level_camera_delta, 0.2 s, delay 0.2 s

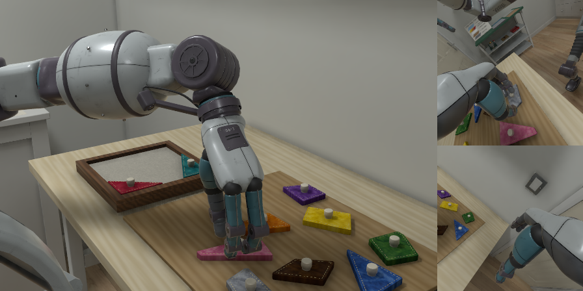R 303 187 441, 0 100 0, 73 0 68, 119, tips 21 -13 152, 30 130 154, 6 130 155. L 12 388 652, 0 100 0, -45 0 89, 34, tips 21 -31 153, 34 -85 154, 9 -85 154. Base. Camera 476, 0 36 93, 100 1 0

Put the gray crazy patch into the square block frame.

R500500500500500500500t500500500 L526519463500507500499t500500500m500500500 B500500500
